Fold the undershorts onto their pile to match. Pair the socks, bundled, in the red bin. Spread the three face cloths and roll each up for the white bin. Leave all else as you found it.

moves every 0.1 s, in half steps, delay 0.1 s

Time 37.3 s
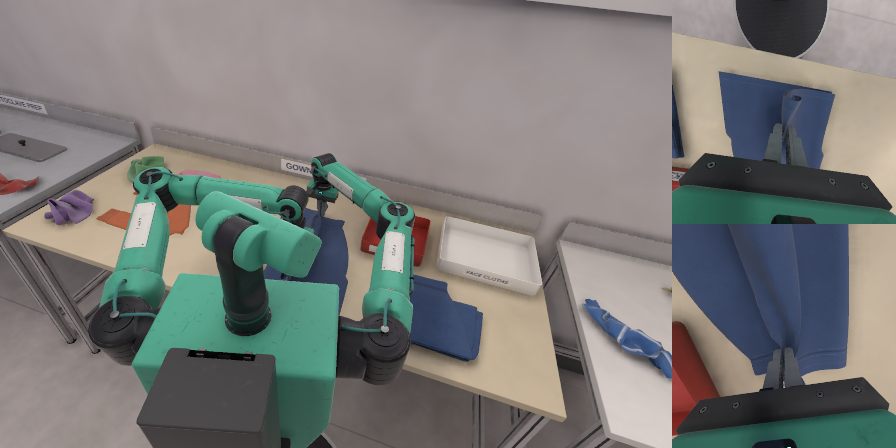C538 R507706526500600500405500531004e559650447 L488688439499600500405499531007e397636452

R511512493 L535532485
R511512493 L535534485
R511514493 L535538487
R510514495 L533540487
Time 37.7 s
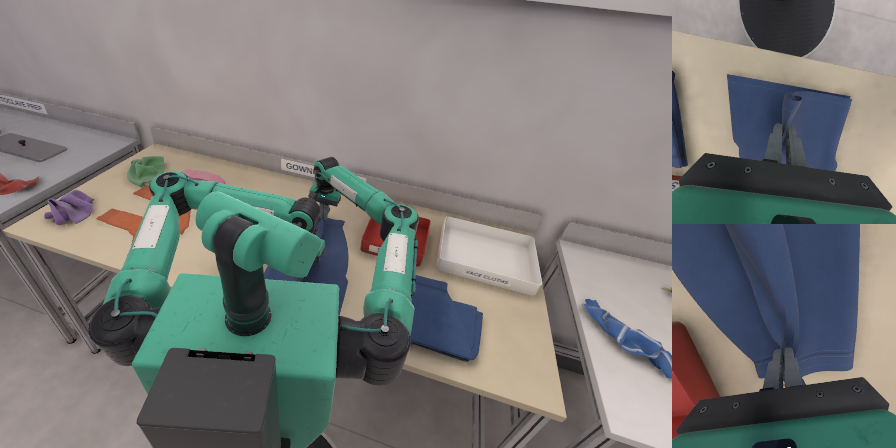C538 R510709525500600500405500531004e563652447 L497696436499600500405499531007e407641454

R510514495 L531544486
R510514495500502500500 L530544488
R508514495 L528540489
R507514494 L523538489
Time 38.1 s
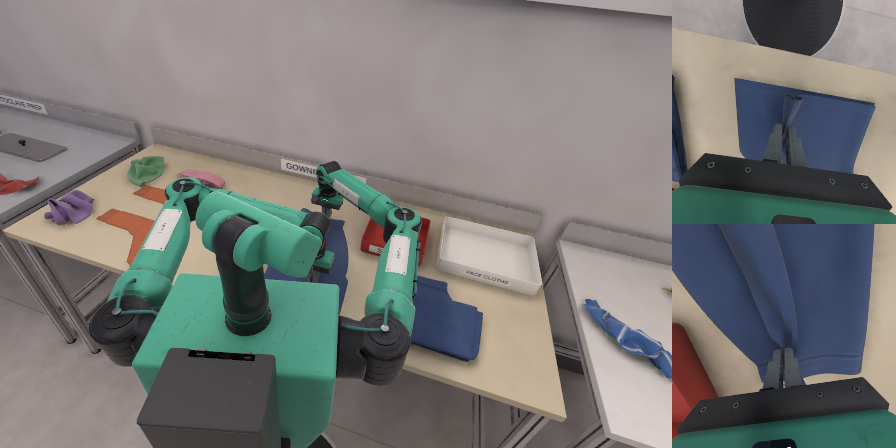C538 R512712524500600500405500532004e564654446 L503705434499600500405499531007e413645455

R506514496 L518534492
R505512498 L515532493
R503512497 L514530492e517516500
R503510497 L514530492e513514500
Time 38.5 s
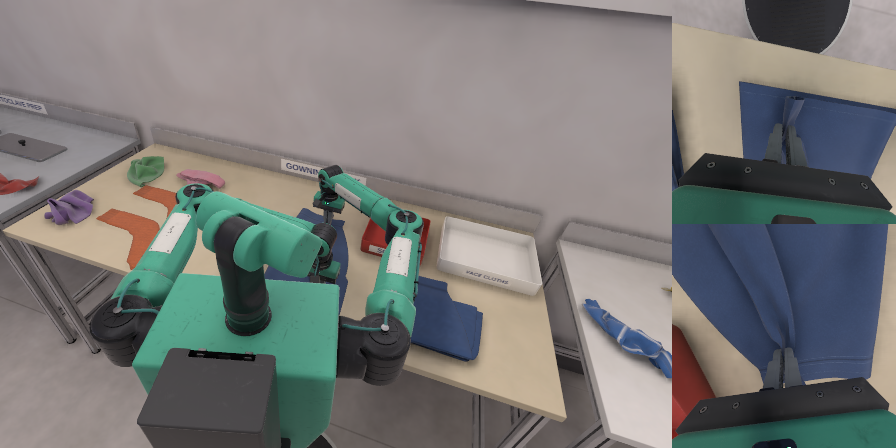C538 R514716523500600500405500532004e566655446 L507713433499600500405499531007e418649455

R503510497 L511528493
R503510497 L508526495
L503514497
R501500498500500500500
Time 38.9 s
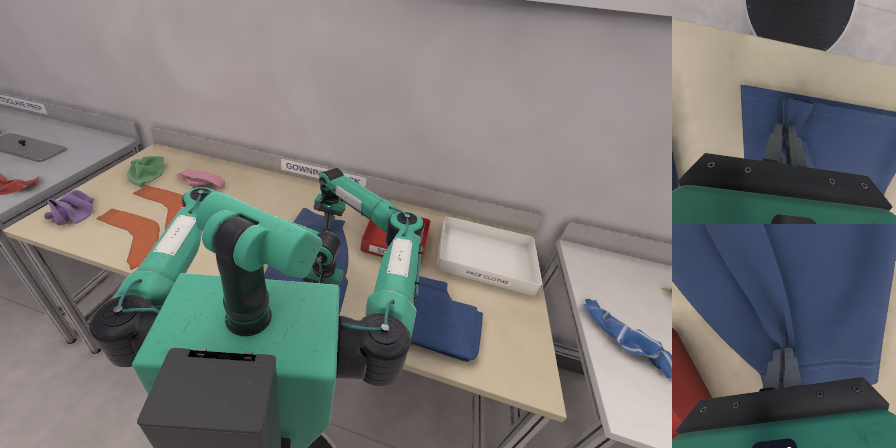C538 R515718523500600500405500532004e567657446 L510719432499600501405499531007e421652455

L499498497
hold
R498500499500500500514 L499498497498502499513
R498498499
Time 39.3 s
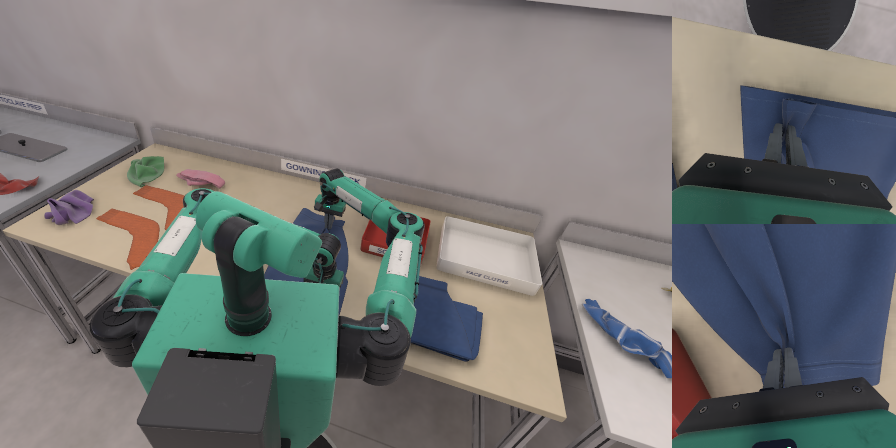C538 R515719523500600500405500532004e567657446 L510720432499600501405499532007e422652455

hold
hold
hold
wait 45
R499498497500500500517 L499498497501500498520
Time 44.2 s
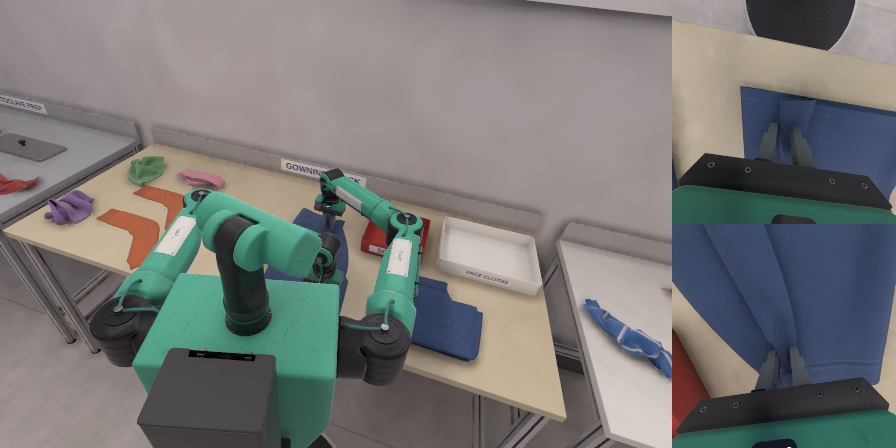C538 R515719523500600500405500532018e567657446 L510720432500600500405500532020e421653455

hold
R499496497
hold
R499496497502500501518 L498498499500498500520
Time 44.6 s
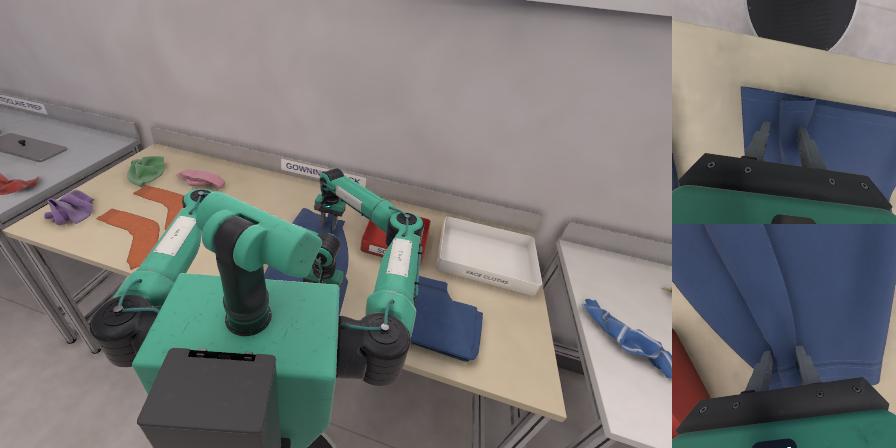C538 R515718523500600500405500532035e567657446 L510720432500600500405500532040e421653455

L498496499
hold
hold
R499498497500500500517 L499498497500502500520
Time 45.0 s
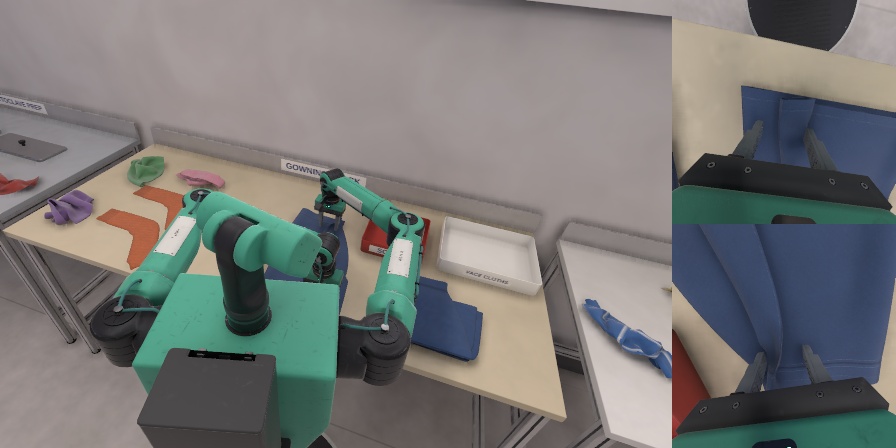C538 R515718523499600500405499532053e567657445 L510719432500600500405500531060e421653455

hold
R499496497
hold
hold
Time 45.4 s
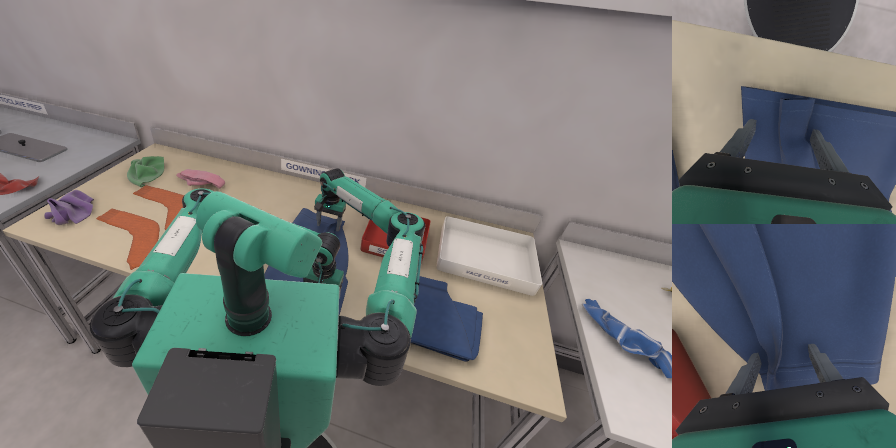C538 R515718523499600500405499532070e567657445 L510719432500600500405500532080e421653455

hold
hold
hold
R496498499
L496498499
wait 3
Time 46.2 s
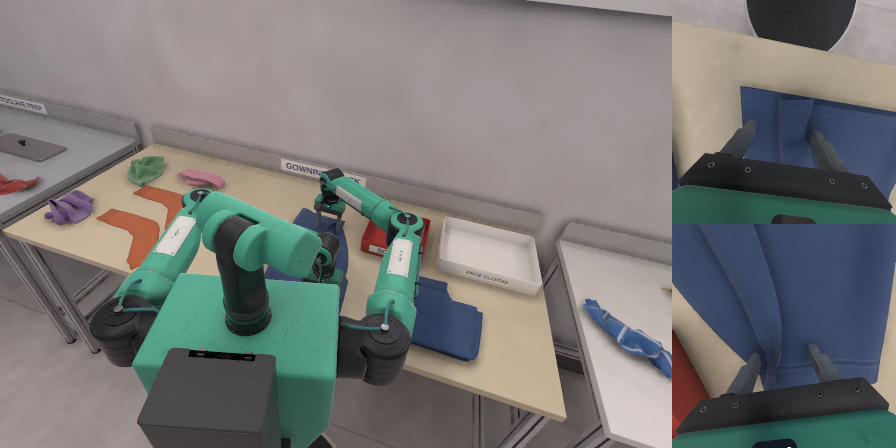C538 R514718523499600500405499532070e567657446 L510719432500600500405500532080e421652455

hold
R504500482 L500504500
R509504469 L500508500
R513506466 L503508499
R512504468500500500497 L503504499502500501496
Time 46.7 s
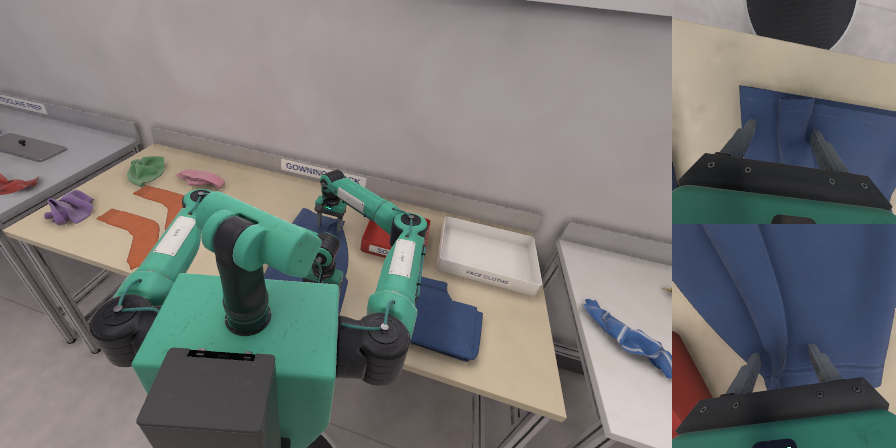C538 R516719520500600500405499532070e571657444 L510720432500600500405500532080e421653455

R513500471 L505502498
R516498474498500499496 L508498496500500500491
R518498475 L515498495
R520500475500500500497 L519498494500500500487
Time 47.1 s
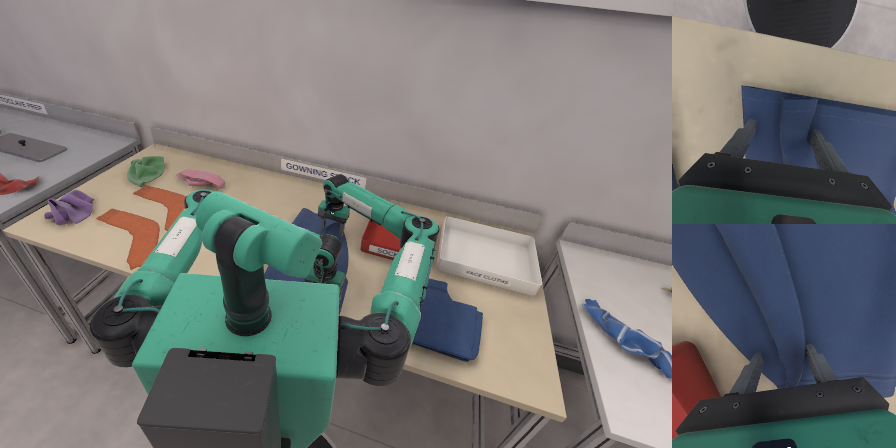C538 R519720514500600500405500532062e577657442 L512721432500600500405500532080e422653455

R521498478 L524498492
R520498480500500500496 L525498490500500500495
R520498480 L524498492
R520498482500500500496 L522498493501500498496
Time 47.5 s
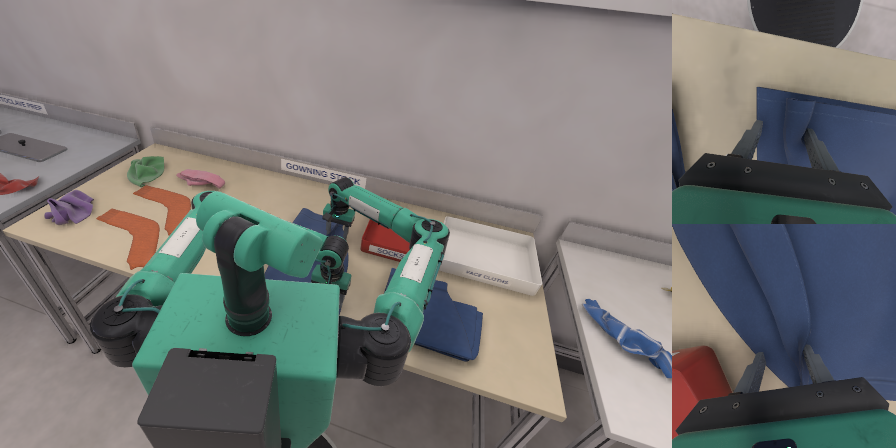C538 R524720510500600500405500532055e584657439 L517721431500600500405500532062e428654454

R521498484 L522498491
R523498485500500500496 L524498492500500500495
R524498488 L525498490
R524496488498500499496 L525498490500500500496
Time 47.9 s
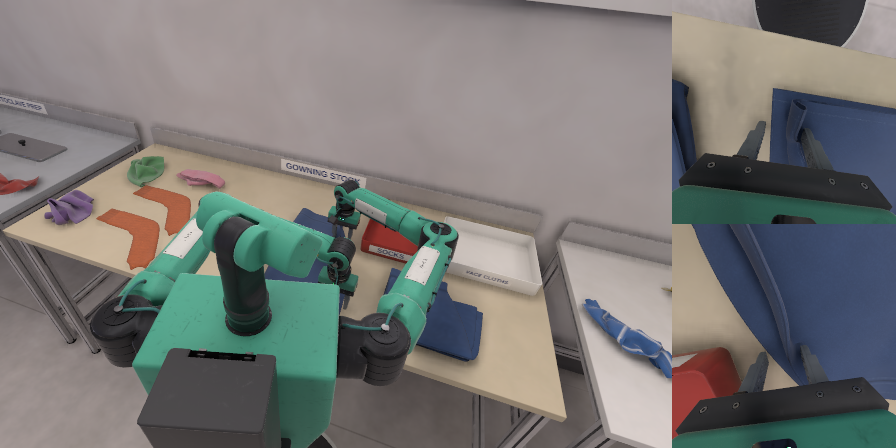C538 R528720507499600500405499532047e589657436 L522721430500600500405500532053e433654453

R524496488 L522498491
R521496489501500498496 L520496492501500498495
R519496488 L515496495
R518492487 L508492495
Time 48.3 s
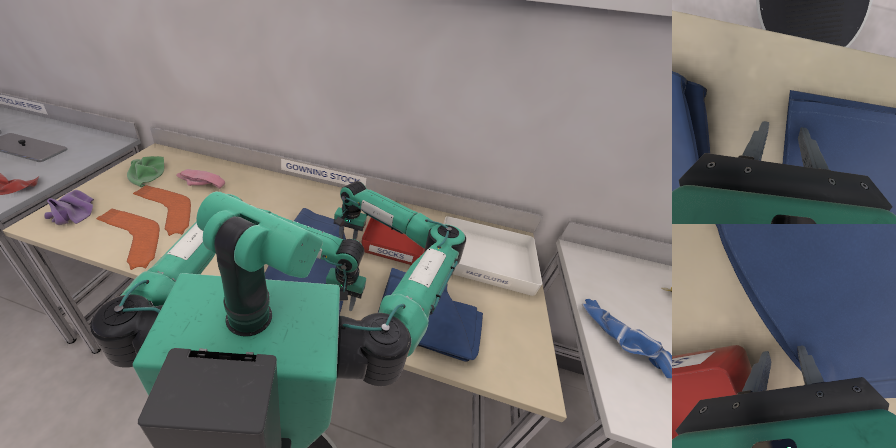C538 R534720505500600500405500532039e593657433 L527721428500600500405500532044e438654452

R513476488 L504478501
R509454486 L499458508
R506426483 L494436517
R504414482 L492424521
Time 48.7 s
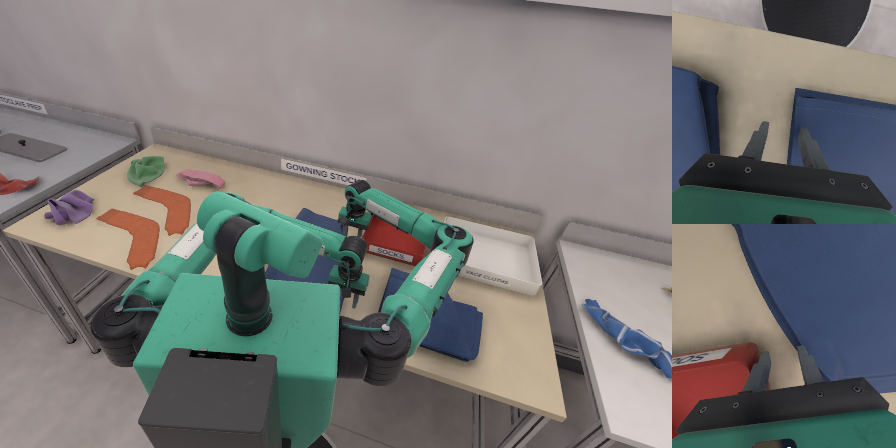C538 R537715502500600500405500532039e597655431 L529716429500600500405500532044e439652452

R502440488 L493446512
R500478496
R498498499
hold
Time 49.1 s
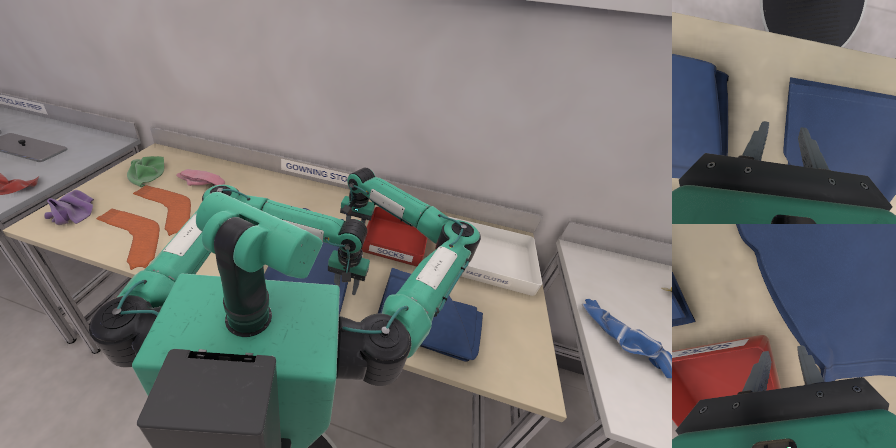C538 R538703500500600500405500532039e599650429 L528706431500600500405500532044e437646452

L491498501500496500503
R500496496 L459492519500482500500
R500494496500500500503 L421488539500468500500
R500494496 L405486550500462500500
